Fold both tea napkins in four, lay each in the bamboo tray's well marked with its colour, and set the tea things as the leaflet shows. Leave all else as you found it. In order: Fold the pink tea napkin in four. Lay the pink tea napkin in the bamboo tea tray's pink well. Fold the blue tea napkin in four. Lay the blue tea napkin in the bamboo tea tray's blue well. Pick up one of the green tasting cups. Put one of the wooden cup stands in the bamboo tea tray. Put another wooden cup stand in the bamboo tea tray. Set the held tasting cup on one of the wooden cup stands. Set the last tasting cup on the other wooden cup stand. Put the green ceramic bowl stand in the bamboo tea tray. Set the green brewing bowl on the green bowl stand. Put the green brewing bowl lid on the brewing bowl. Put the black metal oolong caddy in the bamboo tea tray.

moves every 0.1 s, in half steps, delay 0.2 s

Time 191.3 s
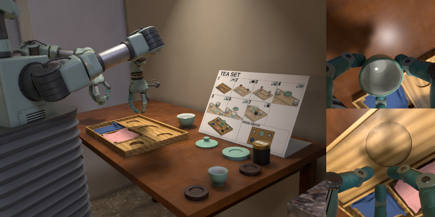C514 R468587590501600503446503416023t500480646i517509646m483510647e486507523 L411580640514598510581483556048t500531646i528484646m471484647e334510620

hold
R509494479500506500500t500494500i506504500m494503500
R523490455500514500500t500485500i513508500m487508500
R539486424500522500500t500478500i520511500m481511500
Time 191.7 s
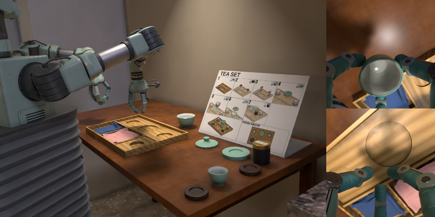C514 R468587590501600503446503416023t500480646i517509646m483510647e486507523 L411580640514598510582483555048t500531646i528484646m471484647e334510620

R550484403500528502500t500474500i523513500m477513500
R555484391498532502500t500480500i519511500m481511500
R555486387498534502500
R551488387498536500500
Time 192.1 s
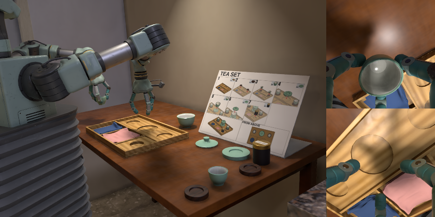C514 R474585578501600503436503423072t500455646i538522647m462522647e491505513 L411580640514598510582483555048t500531646i528484646m471484647e334510620

R549488387498536502500i502501500
R549488389498534502500
R547488387498534502500
R545490386498534500500e515526387
